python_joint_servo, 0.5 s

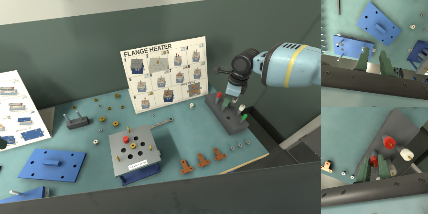R joints 103 48 -111 80 93 -69 -27, 530 -355 109, 0 -1 -100, 85 -52 1, 19. L joints 128 83 -112 125 94 -90 54, 342 398 251, 0 0 -100, 22 -98 0, 26. Torso joints 494. Base. Head -7 50. Camera 120 -9 614, 63 -8 -77, -12 -99 0
right.servo_j([1.798, 0.830, -1.939, 1.395, 1.626, -1.207, -0.463])
right.gripper.move(0.019)
left.servo_j([2.237, 1.449, -1.960, 2.180, 1.639, -1.574, 0.944])
left.gripper.move(0.026)
torso.move(0.494)
base.move(0.000, 0.000, 0.000)
head.move(-0.121, 0.879)

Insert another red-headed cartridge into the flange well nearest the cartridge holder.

right.servo_j([1.902, 0.870, -1.883, 1.460, 1.654, -1.347, -0.449])
right.gripper.move(0.000)
